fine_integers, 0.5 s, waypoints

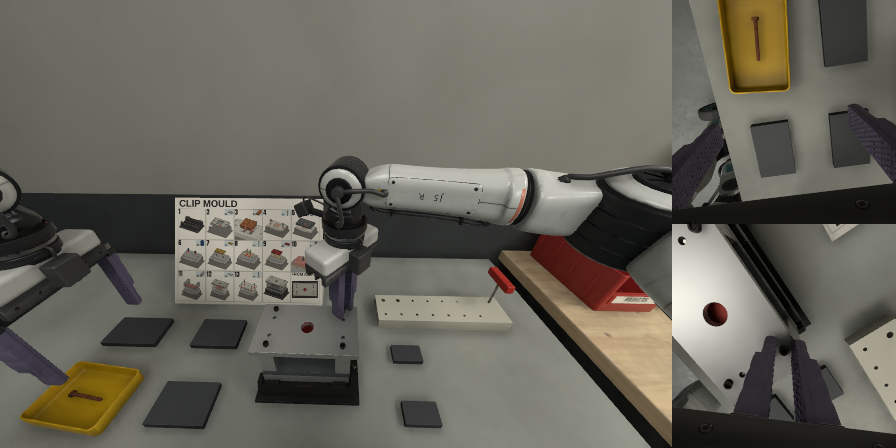R 455 -17 159, 0 0 -100, 71 -70 0, 17. L 395 397 177, 0 0 -100, 100 -4 0, 128. Base. Camera 160 -1 527, 86 -1 -51, -1 -100 0
45545,-1711,15868,28966,12104,-11,1658,39457,39689,17683,22621,21747,21,12790,0,0,0

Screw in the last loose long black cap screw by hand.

45544,-1734,15853,29182,11579,-15,0,39467,39671,17707,22619,21746,22,12790,1,-18,-2
